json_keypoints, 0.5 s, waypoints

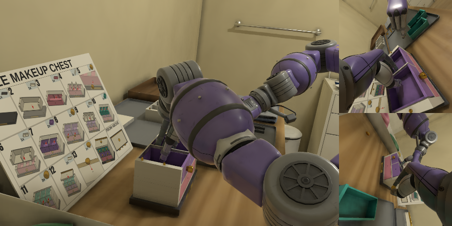R 502 -97 91, 58 3 -81, 31 92 26, 2, tips 15 35 125, 16 60 126, 7 45 63, -10 42 57. L 599 43 95, 25 1 -97, -4 100 0, 30, tips 15 -24 125, 21 -69 125, 4 -69 125, -13 -70 122. Base. Camera 419 728 426, 24 -92 -32, -95 -28 9
{"right": {"points": [432.4, -100.1, 188.0, 498.9, -106.7, 87.7, 505.8, -86.4, 93.3], "thumb": [15.0, 35.0, 124.6], "index": [15.5, 59.8, 125.6], "middle": [6.7, 44.5, 63.5], "ring": [-9.8, 42.4, 57.0]}, "left": {"points": [568.5, 41.3, 210.8, 598.0, 67.9, 94.8, 600.1, 17.8, 94.7], "thumb": [15.1, -24.0, 124.6], "index": [20.8, -69.4, 125.2], "middle": [3.6, -68.9, 125.1], "ring": [-12.9, -69.9, 122.0]}, "base": [0.0, 0.0, 0.000]}

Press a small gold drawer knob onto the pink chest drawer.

{"right": {"points": [409.2, -9.7, 141.3, 500.1, -14.0, 62.4, 500.3, 6.2, 64.2], "thumb": [15.8, 42.4, 122.5], "index": [16.6, 51.5, 122.9], "middle": [6.7, 44.6, 63.5], "ring": [-9.8, 41.7, 56.6]}, "left": {"points": [568.6, 41.4, 210.3, 598.1, 67.8, 94.3, 600.1, 17.9, 94.2], "thumb": [15.1, -24.9, 124.1], "index": [20.7, -69.4, 125.2], "middle": [3.6, -69.0, 125.1], "ring": [-12.8, -69.9, 122.0]}, "base": [0.2, 0.0, 0.000]}
